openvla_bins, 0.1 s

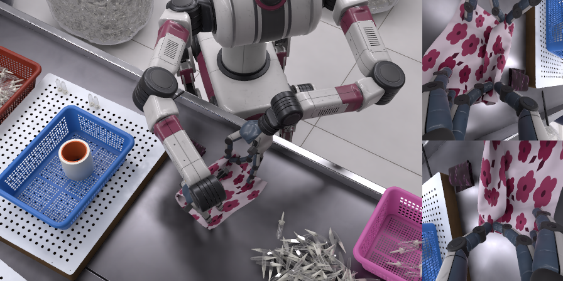R -47 151 1838, -16 10 98, 73 69 5, 0, tips 0 -10 144, 23 78 145, 0 7 147, -23 78 145. L 59 47 1902, -60 57 56, -74 -66 -13, 0, tips 0 12 145, 23 -79 145, 0 -6 146, -23 -78 145. Camera 1647, 0 -57 -82

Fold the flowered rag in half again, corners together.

128 128 128 128 128 128 0 128 128 128 128 128 128 128 128 128 128 128 128 129 127 129 128 128 128 0 128 127 128 128 129 129 128 129 127 128 128 128
